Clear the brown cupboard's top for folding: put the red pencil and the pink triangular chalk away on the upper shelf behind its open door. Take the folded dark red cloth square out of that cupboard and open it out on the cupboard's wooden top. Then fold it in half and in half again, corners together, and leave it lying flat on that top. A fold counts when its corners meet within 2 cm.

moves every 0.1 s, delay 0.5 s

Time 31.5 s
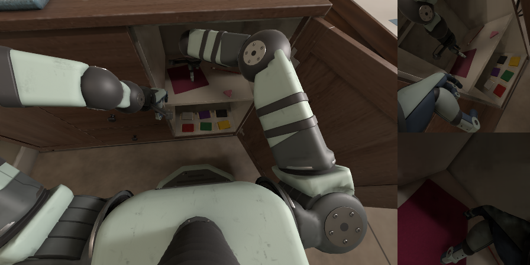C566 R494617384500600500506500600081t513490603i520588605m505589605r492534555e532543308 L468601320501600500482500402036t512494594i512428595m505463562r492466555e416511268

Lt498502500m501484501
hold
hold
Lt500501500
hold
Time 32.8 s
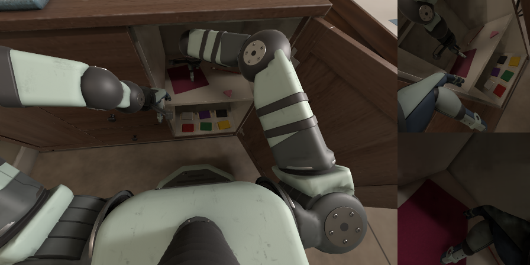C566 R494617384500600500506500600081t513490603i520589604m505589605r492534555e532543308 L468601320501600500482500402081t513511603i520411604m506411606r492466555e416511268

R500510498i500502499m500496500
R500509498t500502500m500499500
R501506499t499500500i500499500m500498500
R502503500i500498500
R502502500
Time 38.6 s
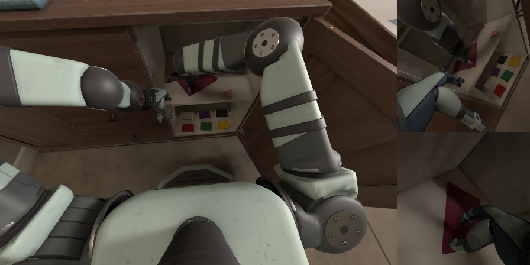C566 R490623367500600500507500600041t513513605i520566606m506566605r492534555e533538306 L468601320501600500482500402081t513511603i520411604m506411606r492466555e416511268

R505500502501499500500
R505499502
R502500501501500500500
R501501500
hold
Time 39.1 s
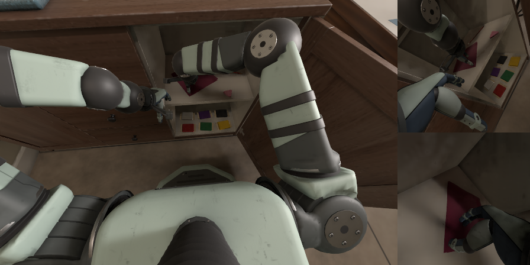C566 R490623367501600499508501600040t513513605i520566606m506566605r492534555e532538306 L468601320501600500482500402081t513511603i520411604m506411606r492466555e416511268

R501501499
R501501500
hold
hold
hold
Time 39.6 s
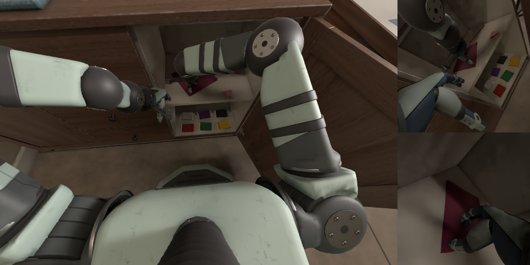C566 R491624368501600501507499600040t513513605i520566606m506566605r492534555e533538306 L468601320501600500482500402081t513511603i520411604m506411606r492466555e416511268

R500499500t500501500i500499500
R501499501t500507499i500496499m500497499
R501499501t501514498i500492499m500494499r500500497
R501499502t501514498i500492499m500493499
R501499502t500498501i500500501m500501501r500500501
Rt499495501i500501500m500500501
R501499500i500502500m500500501
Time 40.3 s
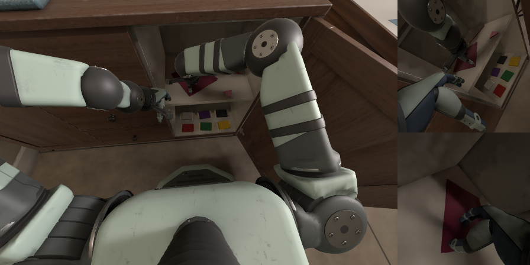C566 R491624368501600501507499600040t513513605i520565606m506566605r492534555e533538306 L468601320501600500482500402081t513511603i520411604m506411606r492466555e416511268

hold
hold
R500499498t500496500i500504500m500504500
R500500497t500495500i500505500m500505500
R500500497
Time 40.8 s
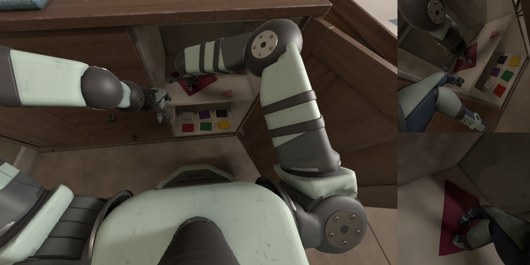C566 R492624369501600500507500600028t513521604i520560605m506562605r492534555e533539306 L468601320501600500482500402081t513511603i520411604m506411606r492466555e416511268

Rt500499500i500499500m500499500
R500499500t500501500i500498500m500498500
R501499501t500502500i500499500
R501500502t500504500i500497500m500497500
R501500503i500499500m500498500
Rt501509499i500496500m500496499r500500498
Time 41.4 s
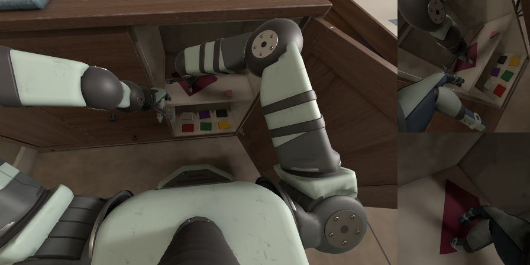C566 R492624368501600501507499600037t512515604i520564605m506565605r492534556e533539306 L468601320501600500482500402081t513511603i520411604m506411606r492466555e416511268

Rt500501500i500499500m500499500r500499500
Rt500503500i500498500m500497500
Rt500508498i500495499m500494499r500500498
Rt501511497i499494499m500493498
R501499496t500505499i500498500m500498499r500500498
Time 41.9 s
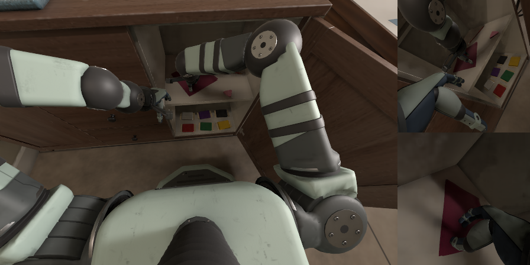C566 R492624369501600500507500600031t513518604i520561605m505561605r492534556e533539306 L468601320501600500482500402081t513511603i520411604m506411606r492466555e416511268

R501499493t500492502i500505501m500506501r500500501
R501499494t499485503i501509501m500511502r500500503
Rt499492501i500502500m500504501
R500500500t500494500i500502500m500503500
R500499501t500501500i500498500m500498500
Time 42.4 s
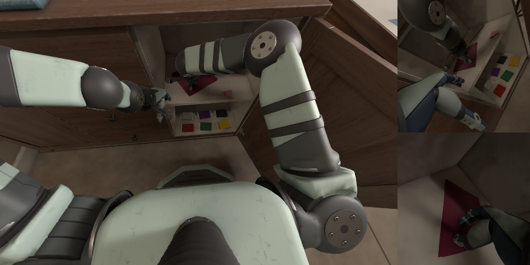C566 R492624369501600500507499600015t513527603i520556604m505555604r492534553e533539306 L468601320501600500482500402081t513511603i520411604m506411606r492466555e416511268

R500499502
R500499503t500505500
R500500502t500509498i500497499m500497499r500500498
Rt500499500i500499500m500499500r500500499
Rt500497500r500499500
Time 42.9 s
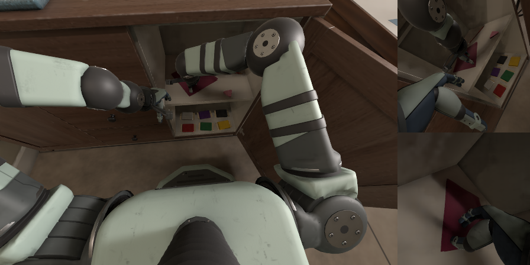C566 R492624368501600501507499600030t513518604i520561605m505561605r492534556e533538306 L468601320501600500482500402081t513511603i520411604m506411606r492466555e416511268

Rt500495501i500501501r500500501
Rt500496500i500502500m500502500
R500499497t500494500i500506500m500506500
R500499496
R501500496
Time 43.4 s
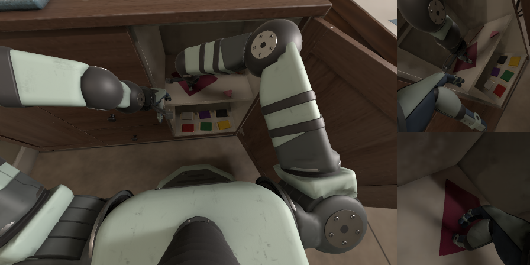C566 R492624369501600500507499600022t513524604i520558605m505559605r492534555e533539306 L468601320501600500482500402081t513511603i520411604m506411606r492466555e416511268

R501501498t500501500i500499500m500499500
R500500501i500499500m500499500
R500500502t500507500i500497500m500497500r500500499
R501500503t501513498i499494499m500494499r500500497
R501500503t501519496i499491499m500491498
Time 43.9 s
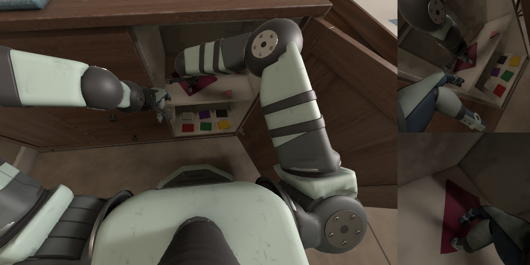C566 R492624368501600500507499600035t513515604i520564605m506564605r492534556e533538306 L468601320501600500482500402081t513511603i520411604m506411606r492466555e416511268

Rt501517495i499491498m499491497
R500500500t501509498m499494499r500500498
Rt500500501i500497500m500498500r500500498
Rt499495502i501500501m500501501r500500498
Rt499494502i501501501m500501501r500500498
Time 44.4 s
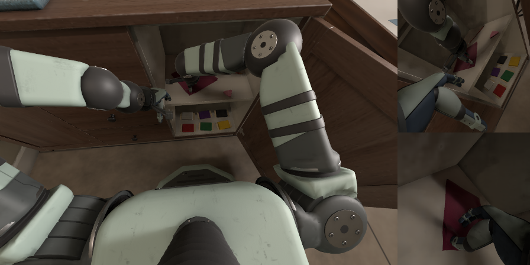C566 R492624369501600501507499600028t513521604i520561605m505561605r492534554e533539306 L468601320501600500482500402081t513511603i520411604m506411606r492466555e416511268

Rt500495502r500501498
hold
Rt500498501r500501500
Rt500498501i500501501m500500501r500500502
hold
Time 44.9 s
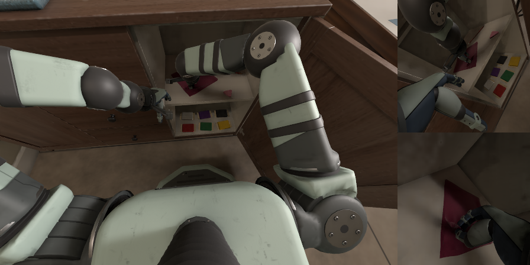C566 R492625369501600500507499600007t513533602i519553604m505553603r492534551e533539306 L468601320501600500482500402081t513511603i520411604m506411606r492466555e416511268

R500498498t500496501i500502501m500502501r500499503
R500497498t500495501i500503501r500499504
R501496497t500491500i500506500m501506500r500499504
R501495496500500501500t500496500i500502500m501501500
R500495496t500495500i500504500m500504500
R499496496t500494500i500506500m500506500
R499497496
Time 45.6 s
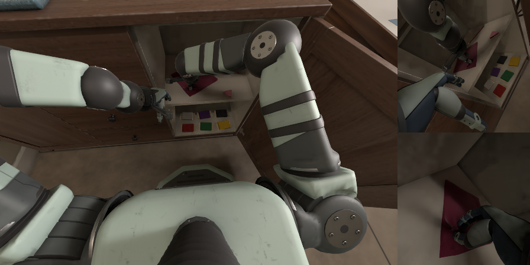C566 R492624369501600500507499600015t513527604i520554605m505555605r492534552e533539306 L468601320501600500482500402081t513511603i520411604m506411606r492466555e416511268

R499498496
Rm500501500
hold
hold
R501501499
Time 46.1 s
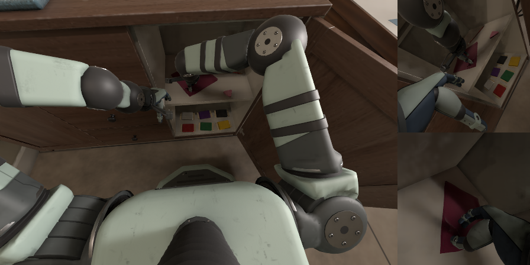C566 R491622367500600500507500600031t513518604i520562605m505562605r492533555e534537306 L468601320501600500482500402081t513511603i520411604m506411606r492466555e416511268

R501502499
R500502500
R500502500
R500502500
R500502500
R500502500
R501502500
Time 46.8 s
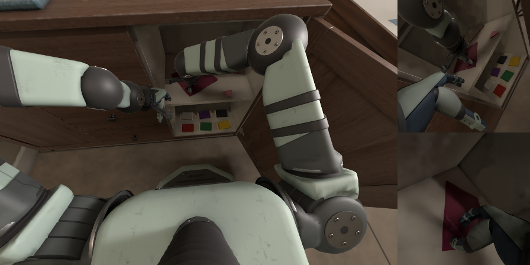C566 R491623366500600500507500600036t513515604i520564605m505564605r492533555e534537305 L468601320501600500482500402081t513511603i520411604m506411606r492466555e416511268

R501501500
R501500500499500500500
hold
hold
R501500500t500501500i500498500m500499500
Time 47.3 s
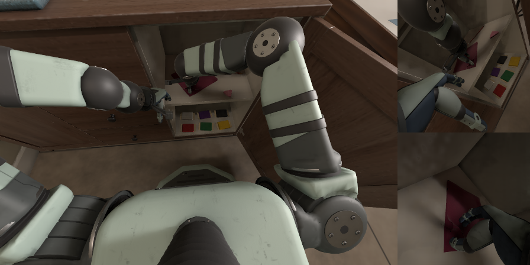C566 R491624367500600500507500600036t513515604i520564605m505564605r492533555e533538306 L468601320501600500482500402081t513511603i520411604m506411606r492466555e416511268

R501500501t500505500i500495500m500495500
R501500502
Rt500505500i500495500m500496500
R501500501t500503500i500495500m500495500
R501500501t500505500i500494500m500494500
R501499501t500507500
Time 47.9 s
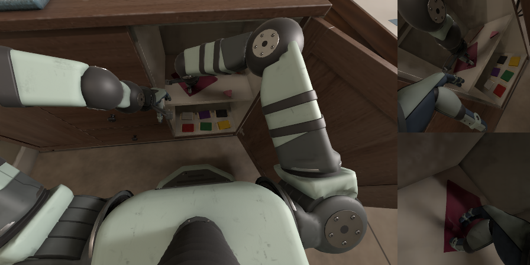C566 R491624367500600500507500600035t513515604i520563605m505563605r492533555e533538306 L468601320501600500482500402081t513511603i520411604m506411606r492466555e416511268

R501499501t500504500i500495500m500495500
R501499501t500503500i500495500m500495500
R500499501t500503500i500495500m500495500
R500499501t500504500i500494500m500495500
Rt500504500i500494500m500495500
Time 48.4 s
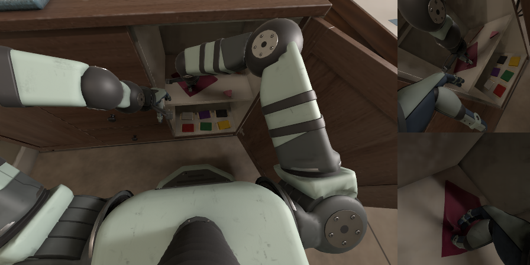C566 R491624368500600500507500600022t513522604i520556605m505556605r492533555e533539306 L468601320501600500482500402081t513511603i520411604m506411606r492466555e416511268

Rt499504500i500494500m500495500
Rt499504500i500494499m500495500
Rt500504500i500493499m500495500
Rt500505500i500494498m500495500
Rt500506500m500494500
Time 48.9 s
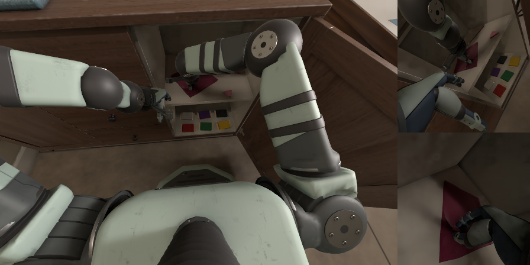C566 R491624369500600499507501600008t513528604i520549606m505548605r492533555e533539306 L468601320501600500482500402081t513511603i520411604m506411606r492466555e416511268

hold
Rt501511497i498497499m499494497
Rt502519493i497494497m498490494r500500498
Rt503525489i496491496m497488492
Rt503524490r500500497
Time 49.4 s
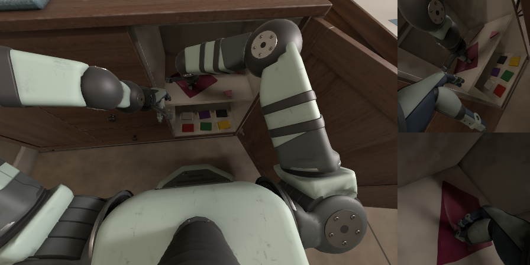C566 R491624369500600500507501600000t512531605i521541605m506543606r492533555e533539306 L468601320501600500482500402081t513511603i520411604m506411606r492466555e416511268

hold
Rm497488493r500500498
Rr500500498
Rr500500498
Rr500500498
Rr500500498
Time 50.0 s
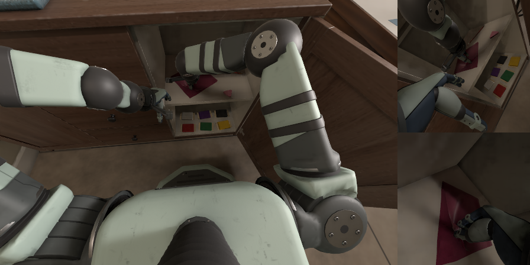C566 R491624369500600500507500600000t512532606i520539604m507542607r492534553e533539306 L468601320501600500482500402081t513511603i520411604m506411606r492466555e416511268

R501499500501499500500r500501498
R502498502502498500500
R503497504503496500500r500501499 Lt500498501i500502501m500502500
R504494507504493500500r500501499 Lt500496501i500504501
R505492510505490501500 L502499500t500499500i500503501m500500499
R506491513507486502500r500501499 L504500502t500498500i500505500m500502499
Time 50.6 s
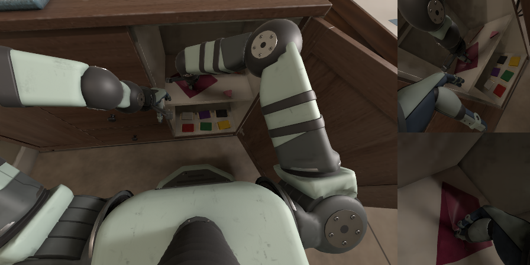C566 R491624369500600500507500600000t512532606i520539604m505541607r492534549e533539306 L468601320501600500482500402081t513511603i520411604m506411606r492466555e416511268

R508492514507484502500 L507502505500501500500t500496501i500505500m500506500
R508494514507483502500e528501505 L509504507t500492501m500505500
R507496513507482503500 L510506509500501500500t500491500i500505500m500507500
R507499512506481503500 L510507510500501500500t500490500i500505500m500508500
R507500512506481503500 L510508511501502500500t500496500i500506500
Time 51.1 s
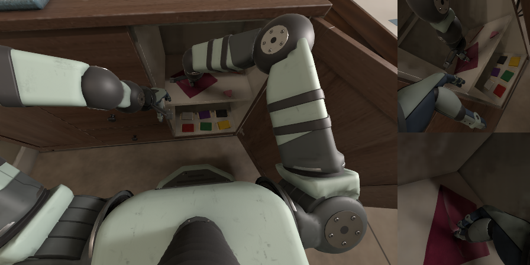C566 R493622373499600506495494600000t512532606i520539604m505541607r492535548e537537306 L468601320501600500482500402081t513508604i520415605m506412605r492466555e416511268

R507499513506481504500 L510508510t500495500i500505500m500507500
R507498513506481504500 L511507510500501500500t500493500i500506500m500506500
R507499513506481503500 L511506509500501500500t500490500i500508500m500508500
R506499512506482503500 L511507509500502500500t500496500i500505500m500505500
R506500512505483503500 L511508512t500496500i500505500m500505500
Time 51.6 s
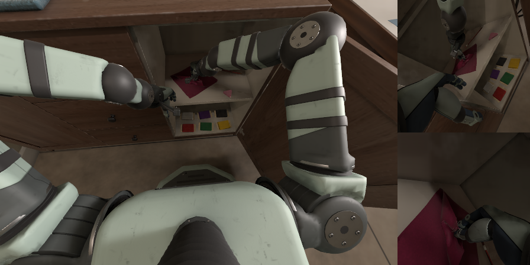C566 R496620380492598517464481591000t512532605i520539604m505541607r492536547e550537308 L473604324501600499480500402062t513497604i520423605m505422605r492466555e421512273

R505500510504486503500 L511509517t500497500i500504500m500505500
R504500507503490502500 L512510525
R503499503502494501500 L512511531500499500500t500497500m500502500
L511512537500498500500t500501500
L510512539501497500500t500499500i500501500m500501500
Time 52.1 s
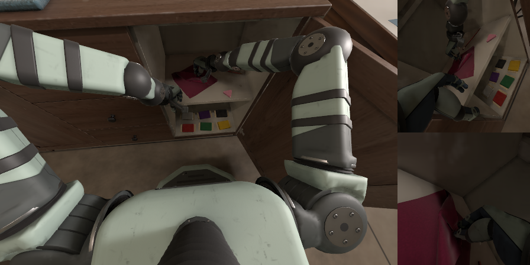C566 R499620387479595522438470572000t512532605i520539604m505541607r492536547e560544310 L478609330501600500478500403044t513489605i520432605m505431605r492466555e426515279

L509512536
L507511530501498500500
L506508522
L505504514
hold
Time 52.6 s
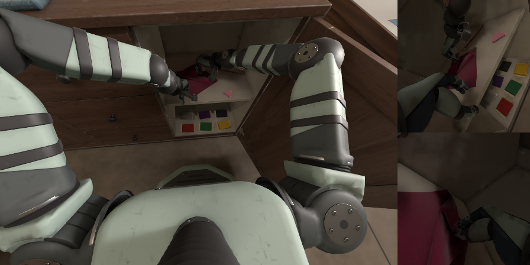C566 R501620390474594523429466562000t512532605i520539604m505541607r492536547e563549312 L485615345500600499479499402038t513486605i520436605m505436605r492466555e434522288

L500500501
R500499500
R500499500
hold
hold
